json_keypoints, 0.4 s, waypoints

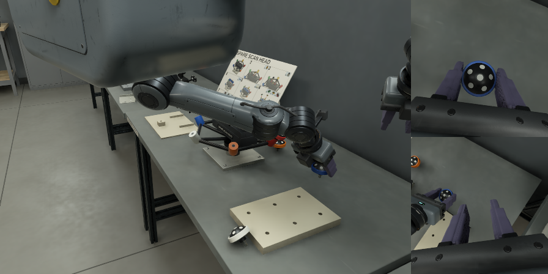R 530 -185 266, 51 26 -82, 45 -89 0, 36. L 555 -25 78, 63 -5 -78, -8 -100 0, 52. Base. Camera -193 -383 531, 59 68 -43, 75 -66 0
{"right": {"points": [467.9, -216.2, 364.2, 517.0, -160.3, 265.9, 542.2, -210.3, 266.0]}, "left": {"points": [480.1, -19.0, 171.1, 552.5, -60.8, 77.7, 557.9, 11.4, 77.7]}, "base": [0.0, 0.0, 0.000]}

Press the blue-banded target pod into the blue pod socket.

{"right": {"points": [468.0, -216.3, 364.2, 517.1, -160.5, 266.0, 542.2, -210.5, 266.0]}, "left": {"points": [479.5, -17.2, 178.7, 552.2, -53.8, 85.1, 556.6, 8.5, 85.0]}, "base": [0.0, 0.2, 0.000]}
